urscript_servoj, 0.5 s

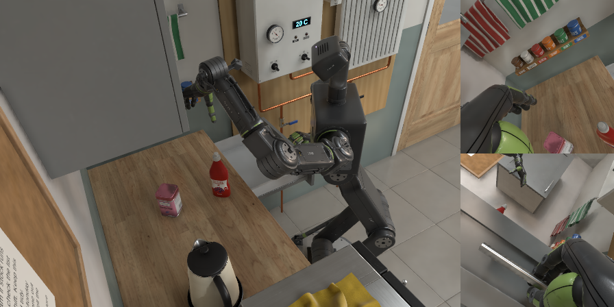R joints -32 18 36 61 142 -103 -128, 168 -364 790, 72 59 -37, 28 24 93, 0, tips 15 41 123, 21 55 125, 3 51 122, -12 51 121, -28 60 110. L joints 130 45 -83 77 114 -89 2, 469 202 1386, 4 -5 -100, -75 66 -7, 96, tips 15 12 123, 21 -106 124, 4 -106 125, -13 -107 122, -28 -104 102. Torso joints 466. Base. Camera 192 1170 2002, 16 -76 -62, -99 -13 -9
servoj([-0.5589, 0.3151, 0.6205, 1.0584, 2.4776, -1.8041, -2.2399]) # right
rq_move(255) # right
set_thumb([0.015, 0.041, 0.123]) # right
set_index([0.021, 0.055, 0.125]) # right
set_middle([0.003, 0.051, 0.122]) # right
set_ring([-0.012, 0.051, 0.121]) # right
set_little([-0.028, 0.060, 0.110]) # right
servoj([2.2768, 0.7882, -1.4460, 1.3488, 1.9948, -1.5503, 0.0264]) # left
rq_move(0) # left
set_thumb([0.015, 0.012, 0.123]) # left
set_index([0.021, -0.106, 0.124]) # left
set_middle([0.004, -0.106, 0.125]) # left
set_ring([-0.013, -0.107, 0.122]) # left
set_little([-0.028, -0.104, 0.102]) # left
set_torso([0.466])
set_base([0.000, 0.000, 0.0000])

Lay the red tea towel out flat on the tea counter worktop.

servoj([-0.5599, 0.3140, 0.6215, 1.0595, 2.4779, -1.8021, -2.2397]) # right
rq_move(173) # right
set_thumb([0.015, 0.024, 0.125]) # right
set_index([0.021, 0.069, 0.125]) # right
set_middle([0.004, 0.070, 0.125]) # right
set_ring([-0.012, 0.071, 0.122]) # right
set_little([-0.028, 0.073, 0.110]) # right
set_base([0.000, 0.000, -0.0002])
